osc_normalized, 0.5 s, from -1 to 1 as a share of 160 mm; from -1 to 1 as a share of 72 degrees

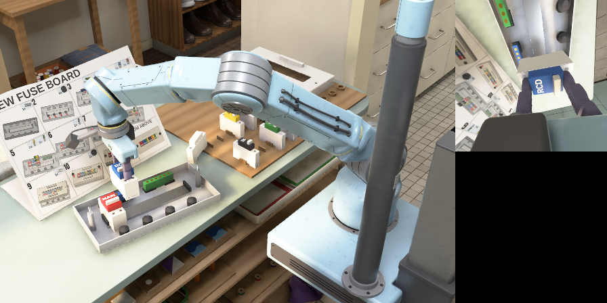R 489 384 148, 1 0 -100, -97 23 0, 44. Base. Camera -423 960 948, 56 -58 -59, -72 -69 -1

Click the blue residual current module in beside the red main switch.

[0.006, 0.016, -0.244, 0.000, 0.000, 0.000, 0.05, 0.000, 0.000, 0.000]
